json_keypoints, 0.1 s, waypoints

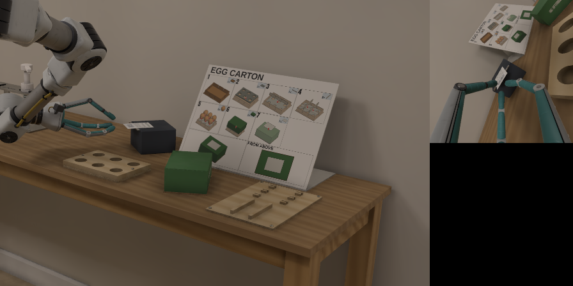R 658 -11 86, 77 -62 -18, -14 12 -98, 21, tips 0 -17 200, 15 8 200, -14 8 199. Base. Camera -795 -1149 553, 85 46 -27, 49 -87 5
{"arm": {"points": [566.5, 62.7, 107.2, 661.3, -13.8, 106.1, 655.7, -9.0, 65.5], "thumb": [0.0, -17.4, 199.6], "index": [14.8, 8.2, 199.7], "middle": [-14.4, 8.5, 199.2]}, "base": [0.0, 0.0, 0.000]}

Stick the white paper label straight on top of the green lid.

{"arm": {"points": [571.6, 59.5, 103.2, 666.7, -16.5, 102.5, 661.0, -11.8, 61.4], "thumb": [0.0, -17.1, 199.9], "index": [14.6, 8.3, 199.6], "middle": [-14.7, 8.7, 199.3]}, "base": [0.0, -0.1, 0.000]}
